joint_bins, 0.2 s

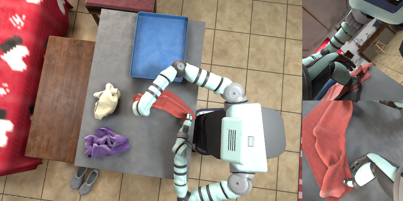R joints 104 55 -67 82 133 -117 -28, 624 -190 824, 27 -51 -82, -39 72 -57, 31, tips 13 17 104, 18 61 105, 3 60 105. L joints 80 40 -59 121 109 -40 -18, 362 -112 822, -18 -54 -82, 25 78 -57, 27, tips 13 -21 104, 18 -61 105, 3 -61 105. Torso joints 78. Base. Camera 578 -80 2034, 0 -12 -99, -100 4 0

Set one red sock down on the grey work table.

128 128 128 128 128 128 128 98 128 128 128 128 127 128 128 128 128 128 128 128 128 128 128 128 109 128 130 128 128 128 128 128 128 128 128 128 128 128
